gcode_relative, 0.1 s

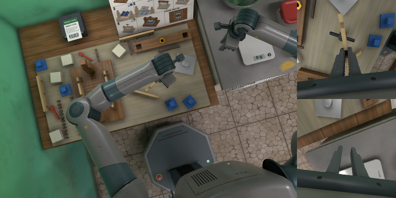R 594 -292 165, 0 -1 -100, 84 -54 0, 24. L 531 42 162, 0 0 -100, -92 -40 0, 9. Base. Camera 358 155 1199, 9 -3 -100, -30 -95 0

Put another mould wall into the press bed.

T2 G91 G1 X6.5 Y22.3 Z-0.8 A0.4 B-0.1 C4.5 S0.2
